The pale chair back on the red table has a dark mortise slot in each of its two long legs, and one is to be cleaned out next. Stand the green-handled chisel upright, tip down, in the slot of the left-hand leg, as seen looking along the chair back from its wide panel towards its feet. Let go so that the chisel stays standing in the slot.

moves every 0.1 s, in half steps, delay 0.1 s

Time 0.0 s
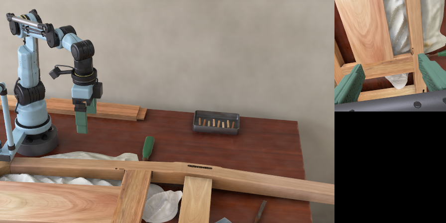C532 R450716581500600500512500599094

hold
R502502502
R504504504500502500500
R507506509500506500500
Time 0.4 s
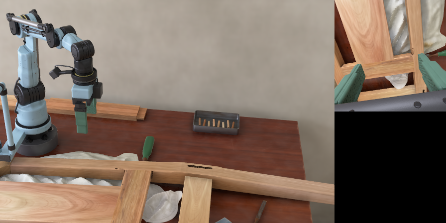C532 R450717581500600500512500599094

R509510515500510502497
R512514519498514502500
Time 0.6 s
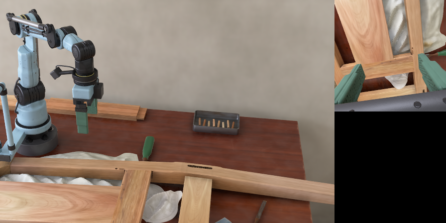C532 R450717582500600500514500599094

R518520524498518502495
R522524530498520502500
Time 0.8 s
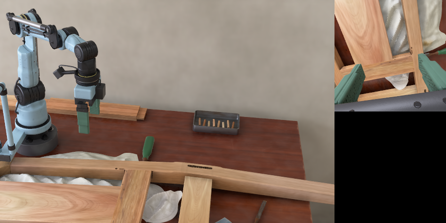C532 R452719584499600499518501598094

R523526536500524502500
R525528538500526502497
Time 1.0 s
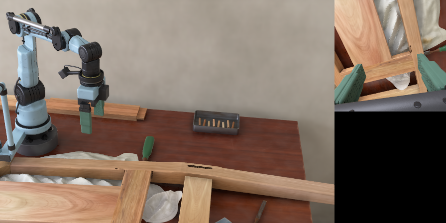C532 R454721587498600498525502597089

R529532538498528502494
R531536541498530502500
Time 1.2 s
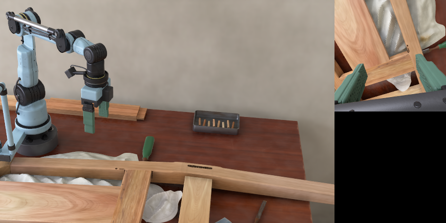C532 R456724591497600498534502594086

R532538545498534504497
R534540547498536504500
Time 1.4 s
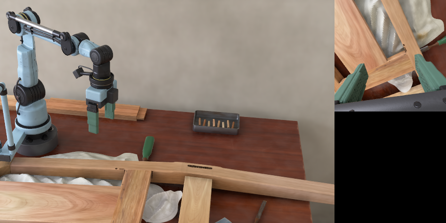C532 R459727595496600497543504590083

R538542549498536504497
R538542551498536502500
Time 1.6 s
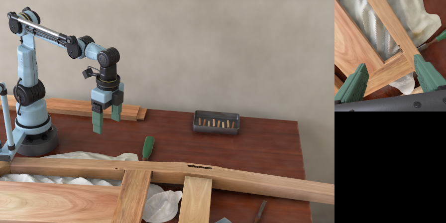C532 R463731599494600497554506584080

R540540553498538502496
R540540553498540504500
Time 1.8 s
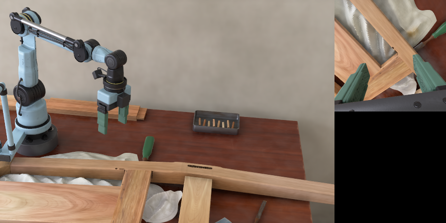C532 R467736604493600497564507576077

R540542555498540504497
R538544553498538504500
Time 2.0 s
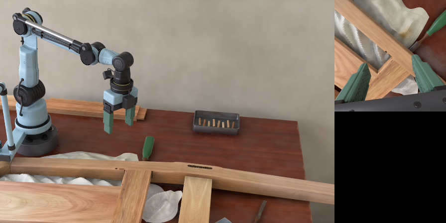C532 R471740610491600497574509567073

R540544553498538502497
R540542553498540502500
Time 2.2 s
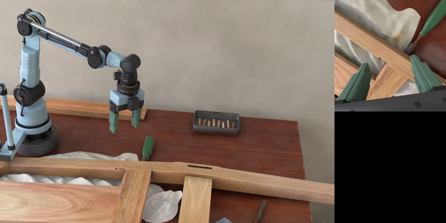C532 R474744615490599497582510556070

R538540553498538504497
R538540553500536504500
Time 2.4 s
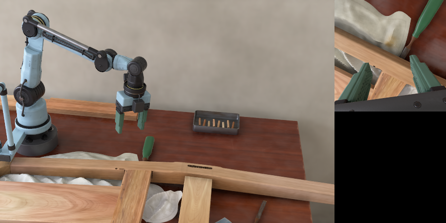C532 R478749621488599497589512544067

R538540551500536504497
R534538549498534502500
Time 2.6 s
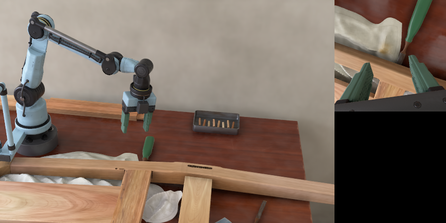C532 R482753626486599498594514533064

R533536543498532502500
R529534540498530502500
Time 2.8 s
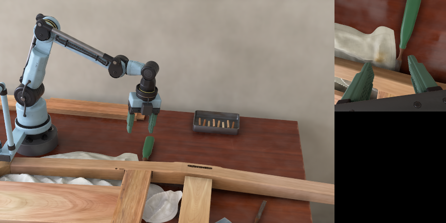C532 R486757631485599499597515521061

R527530536498528502496
R525526534498524502500
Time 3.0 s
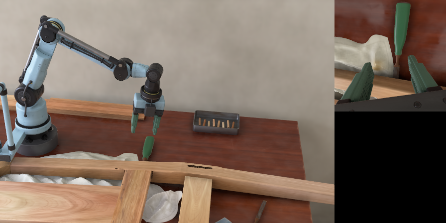C532 R489760635484599500598516510061

R521524532500522502500
R518520528500518502500
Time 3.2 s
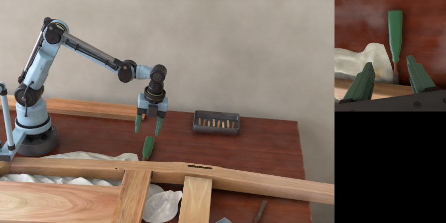C532 R491763638483599500599517501057

R514516521500516502500
R511512517500512500500
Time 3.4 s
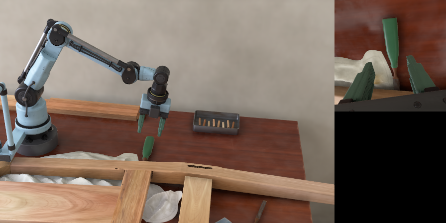C532 R493765641483598501598517495057

R507510513500508500500
R505506506
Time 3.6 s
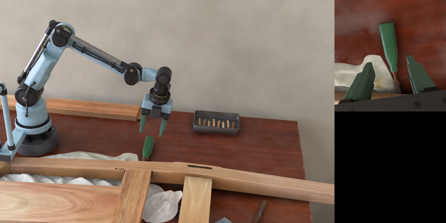C532 R494766643482598502598518490057

hold
hold
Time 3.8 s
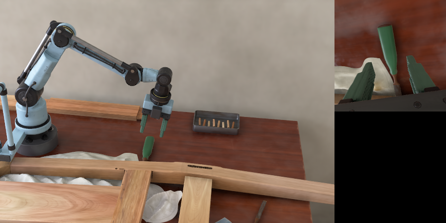C532 R495767644482598502598518488057

R500500500
R500504500
R498510502500500500497
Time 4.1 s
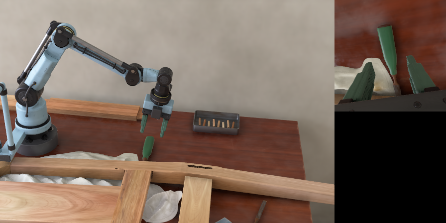C532 R495767644482598502598518488057

R496516502
R496522502
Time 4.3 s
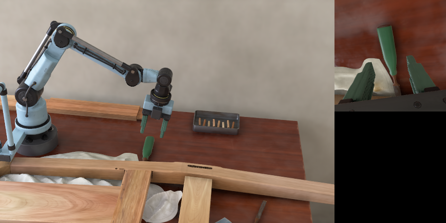C532 R495768644482598502598518488057

R494528502500500500496
R494534503
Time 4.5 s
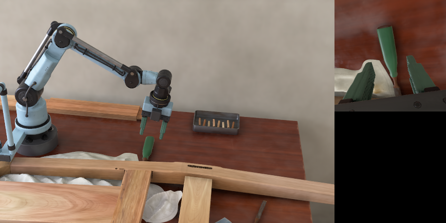C532 R494770644482598502598518488056

R494536503
R494538502500500500497
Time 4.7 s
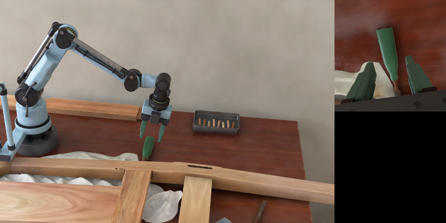C532 R494773645482598502598518488053

R492536501
R492536501
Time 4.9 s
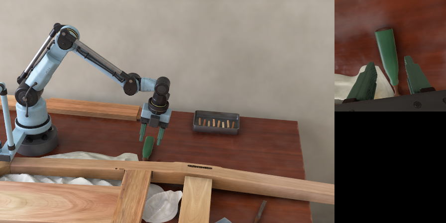C532 R493777645482598502598518488050

R492532501
R494528503
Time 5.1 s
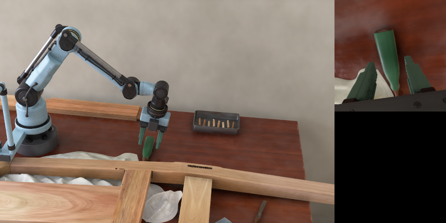C532 R492781645482598502598518488050

R494520503
R496514502
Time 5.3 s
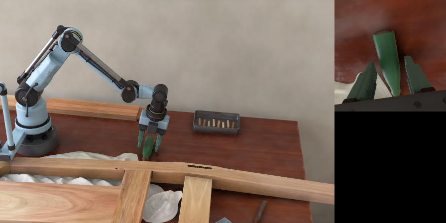C532 R491784645482598502598518488050

hold
R500502500
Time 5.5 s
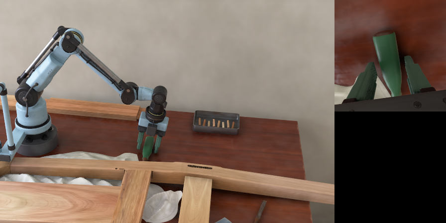C532 R491785645482598502598518488050

hold
R500500500500500500460
R500500500500500500460
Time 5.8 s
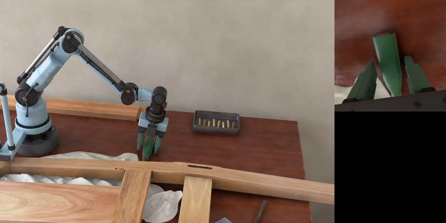C532 R491786645482598502598518488050

R500500500500500500460
R500500500500500500460
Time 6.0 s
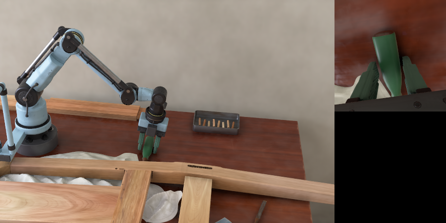C532 R491786645482598502598518488036

R500500500500500500469
hold
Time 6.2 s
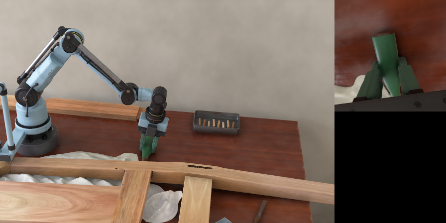C532 R491786645483598502598518488030

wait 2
R500498504
R501496508
R503496516
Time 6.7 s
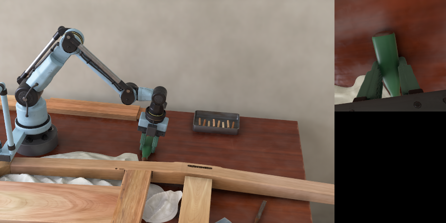C532 R491785646483598502598518488030

R502498522
R502498528
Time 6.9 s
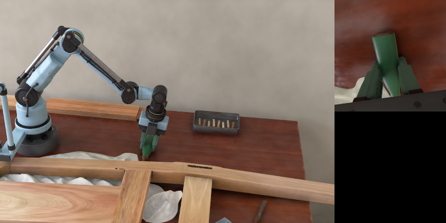C532 R491785648482598502598518488030

R504498530
R505498535
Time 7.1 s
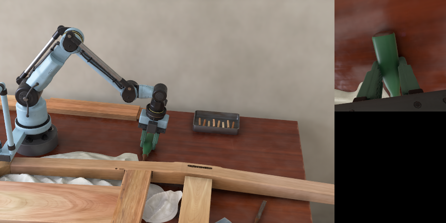C532 R491785651482598502598518488030

R507498537
R507498539
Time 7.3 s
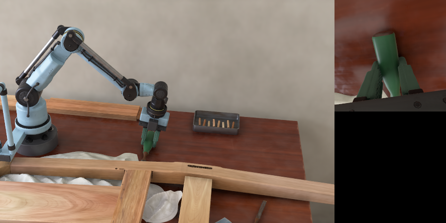C532 R492785654482598502598518488030

R507498539
R505498537
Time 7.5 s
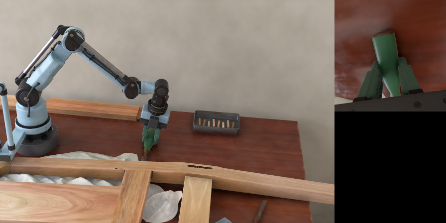C532 R493785658482598502598518488030

R503498534
R502498530
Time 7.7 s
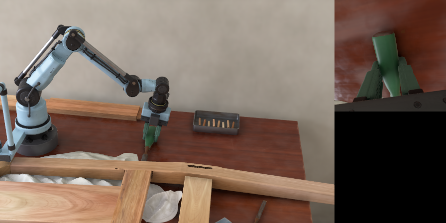C532 R493785662482598502598518488030

R502498524
R503498516
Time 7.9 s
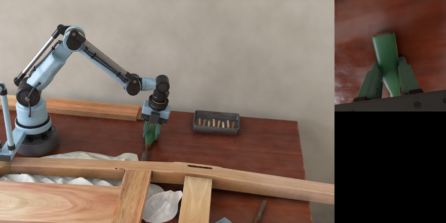C532 R493785665482598502598518488030

R501498510
R502498506
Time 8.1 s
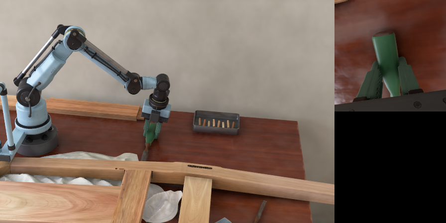C532 R493785666482598502598518488030

hold
hold
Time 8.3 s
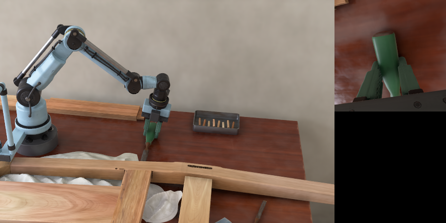C532 R493784667482598502598518488030

hold
R500492500500498500500
R500484500500494500500
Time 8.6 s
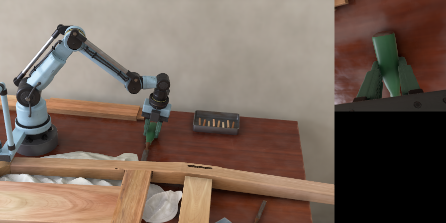C532 R493784667482598502598518488030

R500472498500490500500
R502460496502486498500
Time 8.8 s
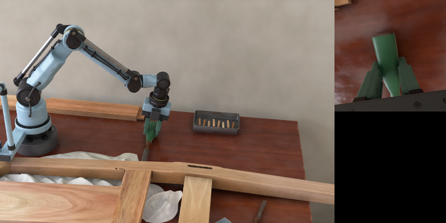C532 R493783667482598502598518491030

R504448496502482498500
R506442495504480498500
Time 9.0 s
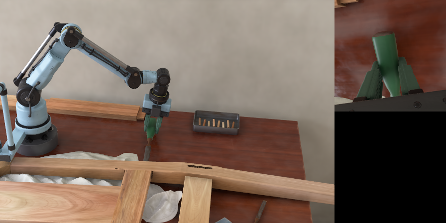C532 R494778666483599502598517496030

R509438493504478498500
R511434489504476498500
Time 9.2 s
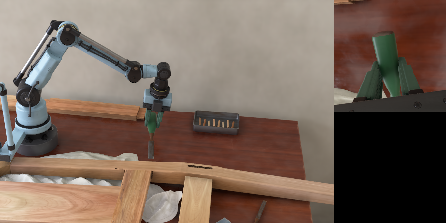C532 R494772666483599502599517504030

R513434489502476498500
R515438489502478498500
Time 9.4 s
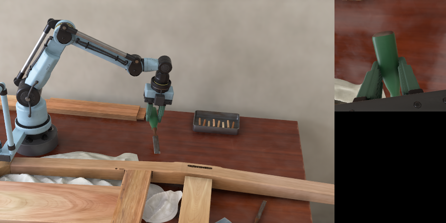C532 R496765665484599502598516512030

R515446489502482498500
R515454489502484500500
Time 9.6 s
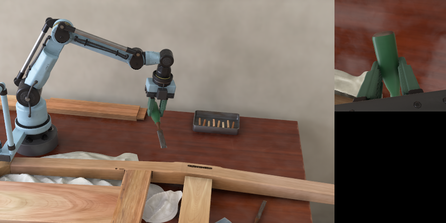C532 R497759664484599502597515520030

R511466493502488500500
R508478495502492500500
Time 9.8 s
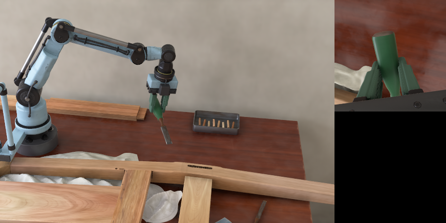C532 R499755663484599501596515525030

R504488496
hold
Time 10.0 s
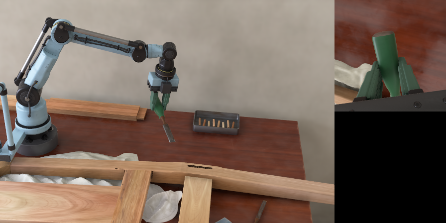C532 R499753662484599502595515527030

hold
hold
R500496500498496500500
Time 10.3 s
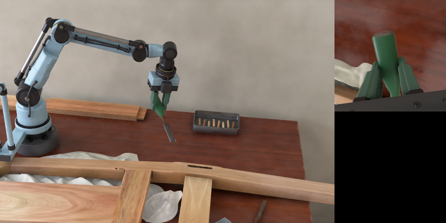C532 R499753662484599502595515527030

R502494498496490500500
R504490494494486500500
